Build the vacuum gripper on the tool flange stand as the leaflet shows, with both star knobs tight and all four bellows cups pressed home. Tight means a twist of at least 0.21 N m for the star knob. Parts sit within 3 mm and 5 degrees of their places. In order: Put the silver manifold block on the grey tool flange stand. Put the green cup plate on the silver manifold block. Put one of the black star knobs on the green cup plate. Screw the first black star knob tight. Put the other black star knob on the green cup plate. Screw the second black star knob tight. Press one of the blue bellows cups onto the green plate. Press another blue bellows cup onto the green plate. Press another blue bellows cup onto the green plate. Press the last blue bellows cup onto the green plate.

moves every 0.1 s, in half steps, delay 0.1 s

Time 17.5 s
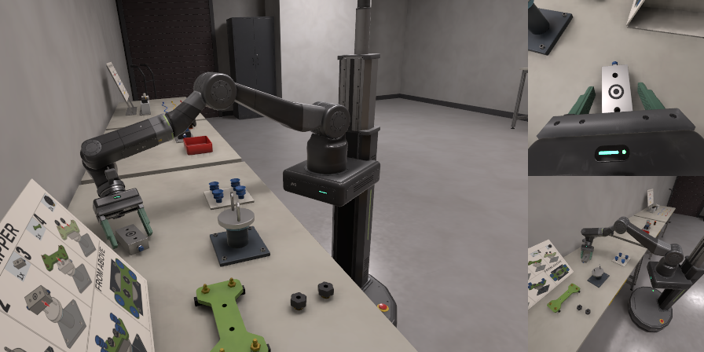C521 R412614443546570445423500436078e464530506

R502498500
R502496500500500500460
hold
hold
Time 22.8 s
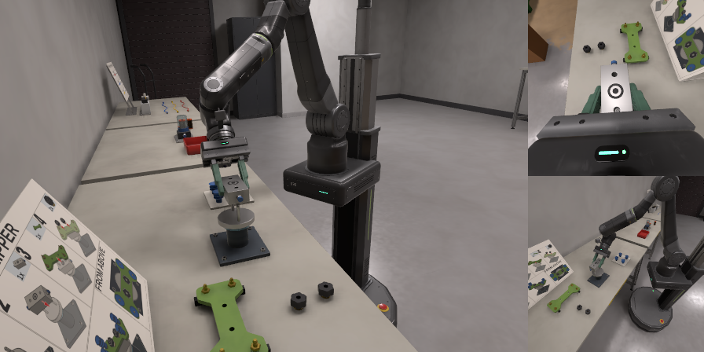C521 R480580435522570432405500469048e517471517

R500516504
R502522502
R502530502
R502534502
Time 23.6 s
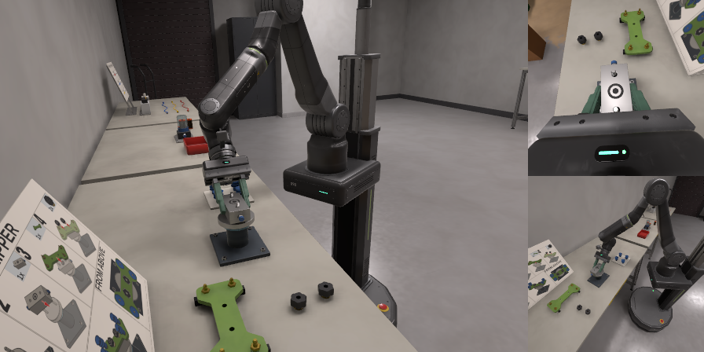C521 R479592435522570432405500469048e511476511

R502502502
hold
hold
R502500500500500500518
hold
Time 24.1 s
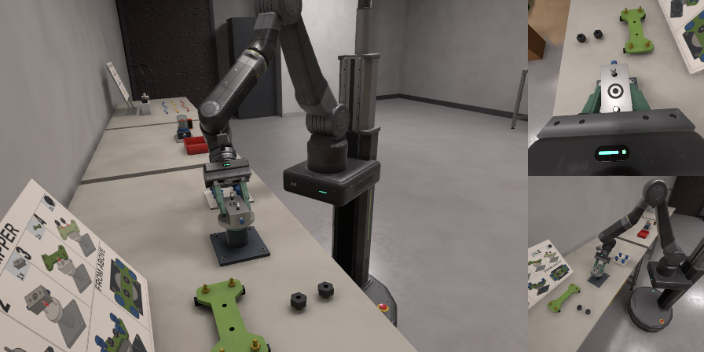C521 R480593435522570432405500469048e511477511

hold
hold
R500498502
hold
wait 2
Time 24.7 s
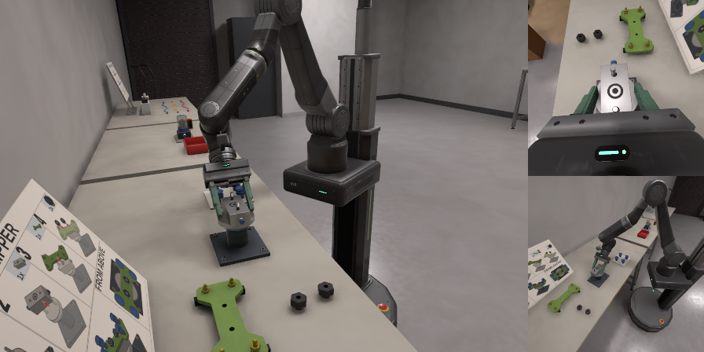C521 R479593435522570432405500469066e510477511

R502486502
R502472498
R503454484
R502446464
R502454434
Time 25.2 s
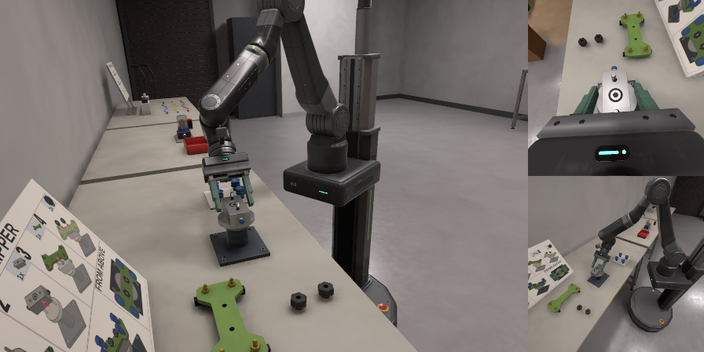C521 R479586432522570432405500469066e515474512

R503470408500500500508
R504484396
R504492396
R502500398
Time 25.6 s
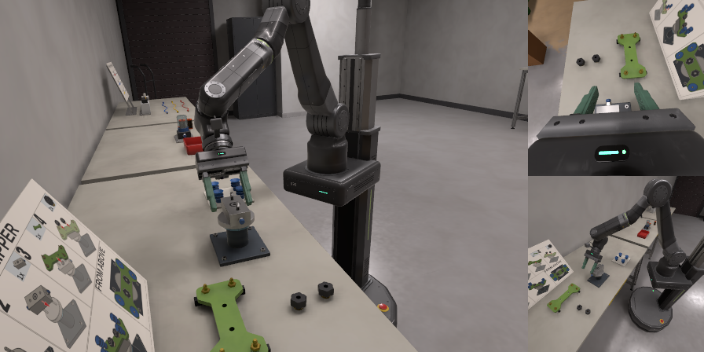C521 R480580412523570432405500469066e516479502

R502506398
R502514398496500500500
R501522400
R501536404
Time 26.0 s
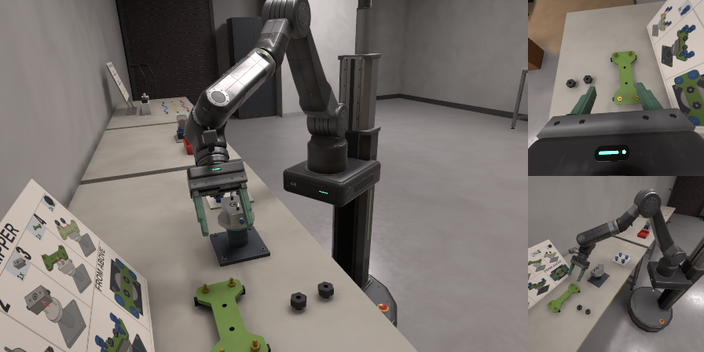C521 R480583389523569432405500468074e514490488

R501546412
R502558434
R500564458
R499552482
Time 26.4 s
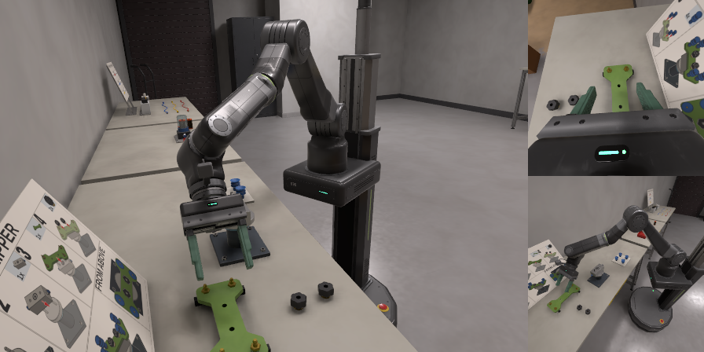C521 R480594371523569432405500468074e513505476

R498532498
R498514504
hold
R500498502
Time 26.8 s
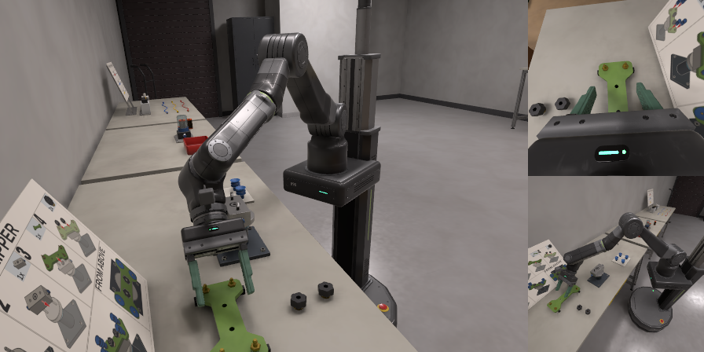C521 R480601370523569431405500469074e512508474

hold
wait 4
R500496504
hold
R500498502
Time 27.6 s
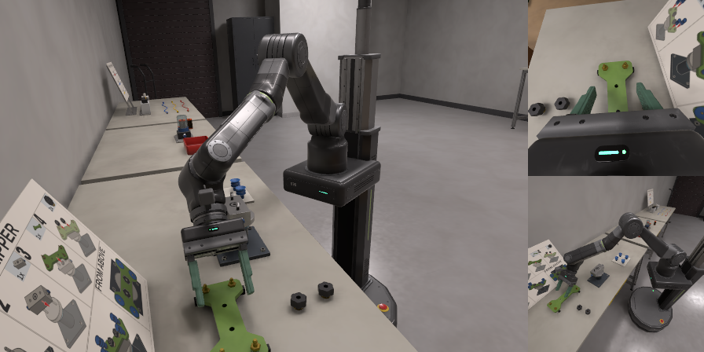C521 R480600370523569431405500469074e512507474

hold
hold
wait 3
R500510504
R500524504
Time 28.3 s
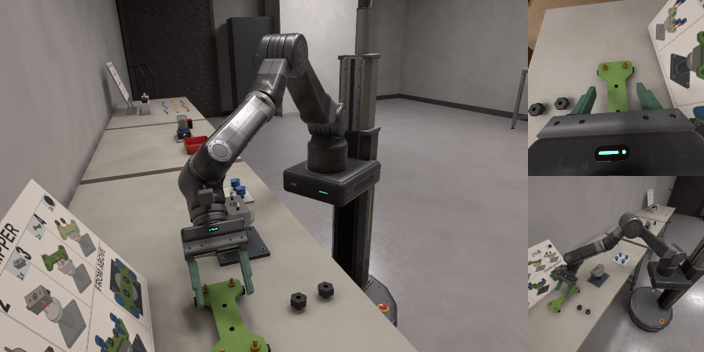C521 R480601369523569431405500469074e512508474

R500534504
R500538504
R500534504
R502522502500500502460
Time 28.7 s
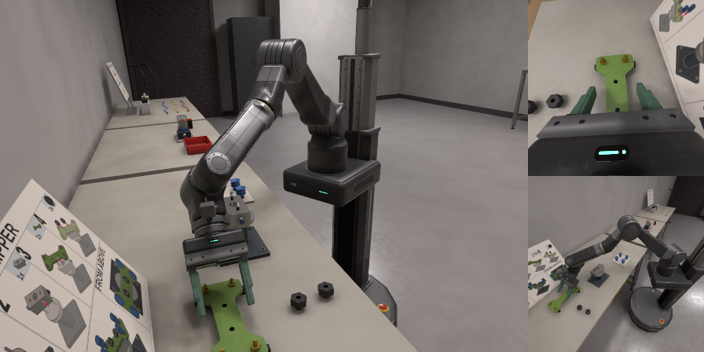C521 R480609370523569431405500469074e510512472

R502508502500500500460
R502500502500500500460
hold
R500498502
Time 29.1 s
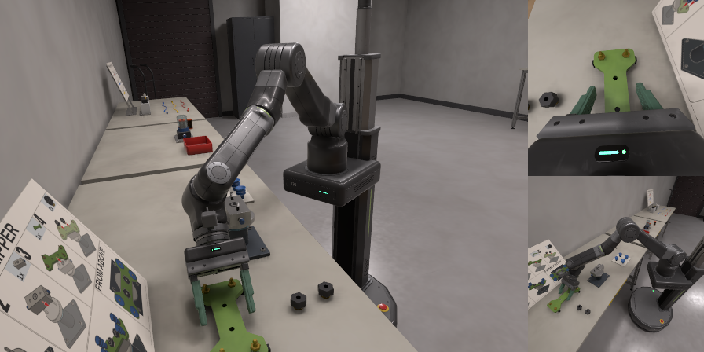C521 R480611370522569431405500469065e510513472

R500498502500500500470
hold
hold
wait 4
R500486504
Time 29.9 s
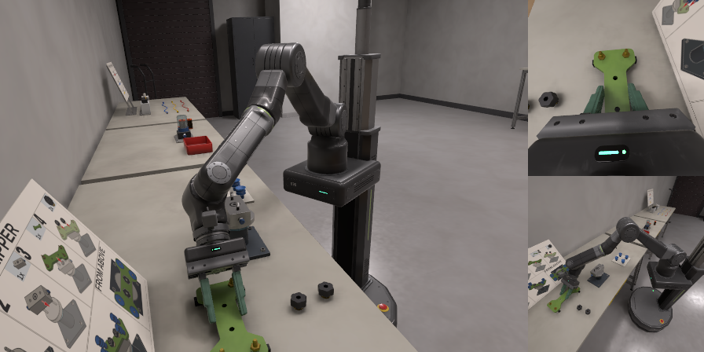C521 R480611370522569431405500469043e510513472

R500470504
R502446508
R501426516
R500412530
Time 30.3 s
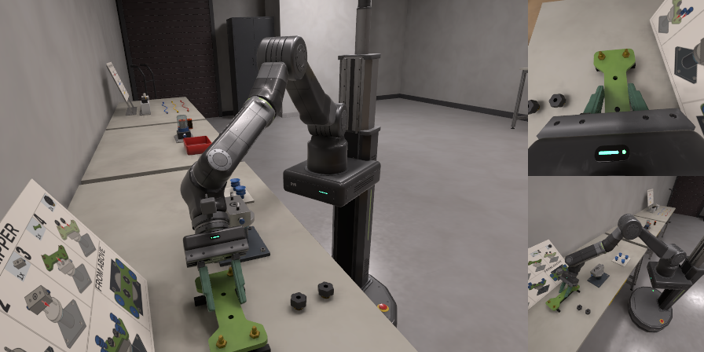C521 R480601371522569431405500469043e512506475

R500408544
R499416560
R498426572
R500436582
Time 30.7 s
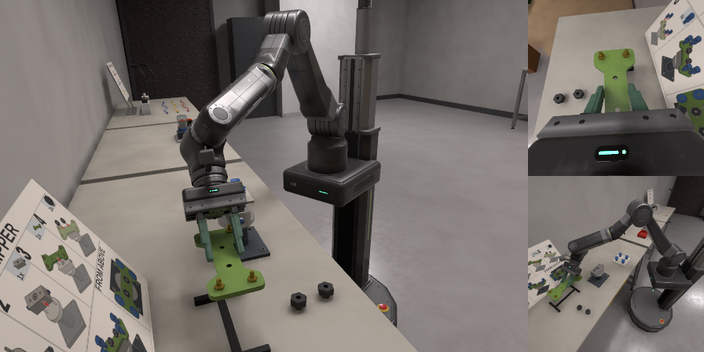C521 R480583384522569431405499469043e515491487

R499446590
R499456594
R499464598
R500474602
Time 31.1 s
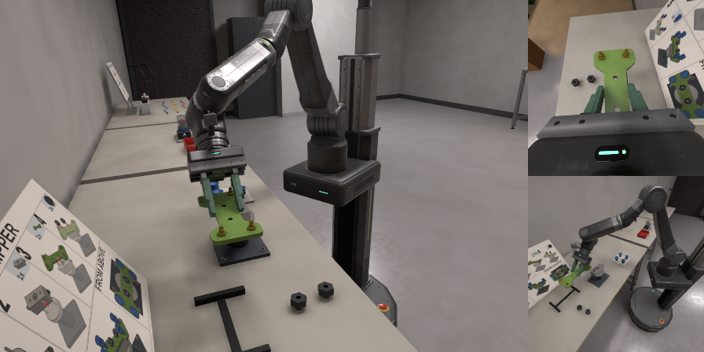C521 R479573404522569431405499469043e518478503

R500484602
R498494604
R498506602
R499522588
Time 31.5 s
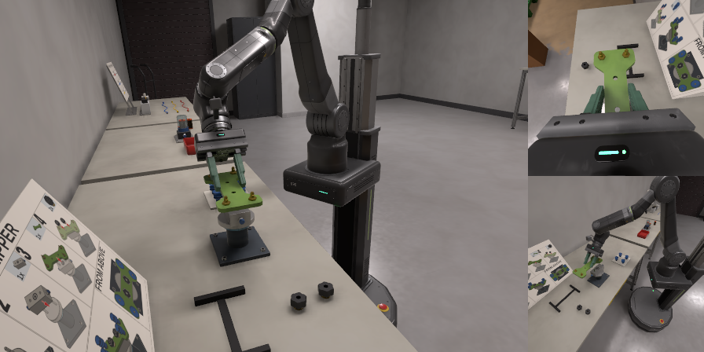C521 R479571426522569431405499469043e520470516

R500534568
R500534540
R501526516
R502514504
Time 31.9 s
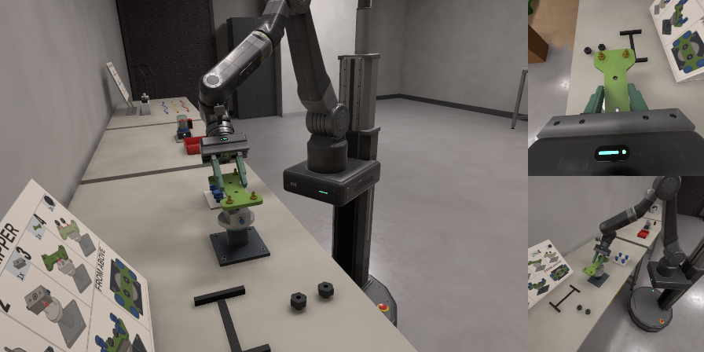C521 R479578436522569431405500469043e517470518

hold
R500498502
hold
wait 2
R502498500
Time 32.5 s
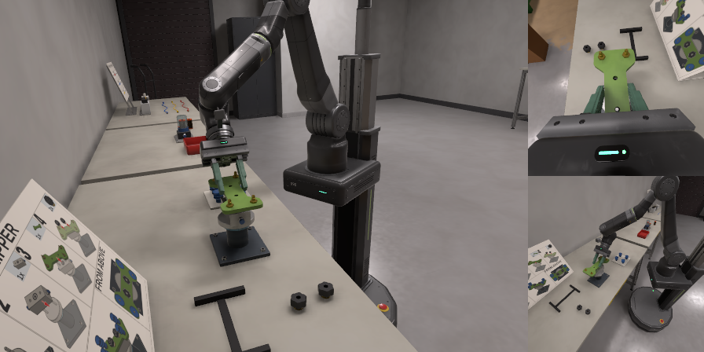C521 R479579436522569431405500469043e517471518

hold
R502498500
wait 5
R502500502
R502506502
R502508502
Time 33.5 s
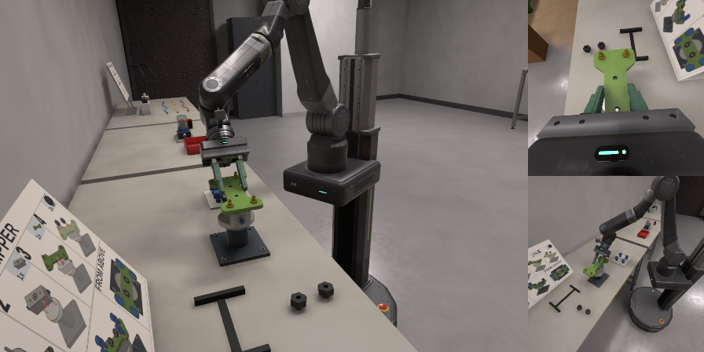C521 R479580436522569431405500469043e517471517

R502508502
R502510502
R502510502
R502510500
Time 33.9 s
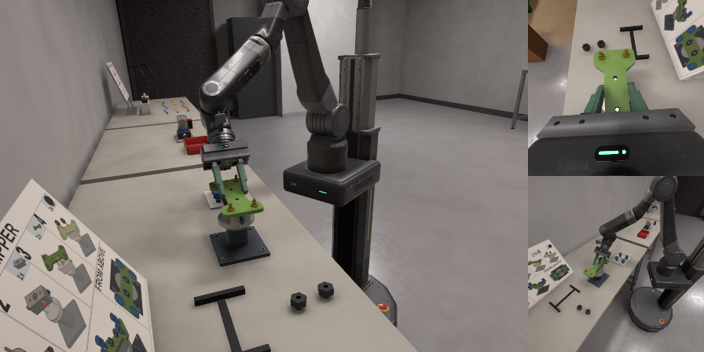C521 R479582436522569431405500469043e515472516

R502508502
R502508502
R502508502
R502510502
